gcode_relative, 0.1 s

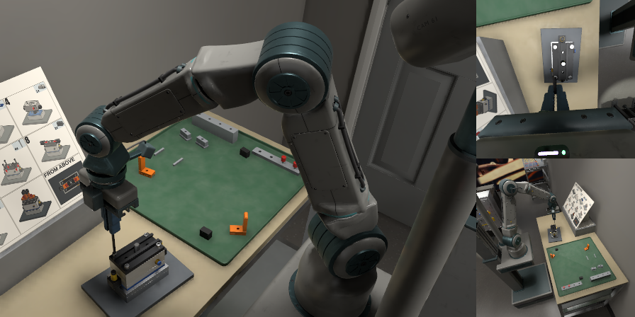R 451 204 193, 0 0 -100, -100 8 0, 4. Base. Camera -101 662 922, 41 -67 -62, -81 -58 8

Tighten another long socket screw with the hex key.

G91 G1 X0.0 Y0.0 Z0.0 A0.0 B0.0 C-12.8 S0.1
